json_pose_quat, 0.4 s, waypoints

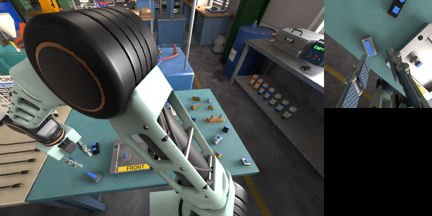R 251 444 165, 4 -3 -100, 87 -48 5, 36. Base. Camera 0 129 702, 69 -6 -72, -8 -100 0
{"arm": {"position": [0.251, 0.444, 0.165], "rotation": [0.023, 0.861, 0.507, 0.012], "gripper": 0.036}, "base": [0.000, 0.000, 0.000]}

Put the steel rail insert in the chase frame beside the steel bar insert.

{"arm": {"position": [0.227, 0.461, 0.159], "rotation": [0.004, 0.847, 0.532, -0.002]}}
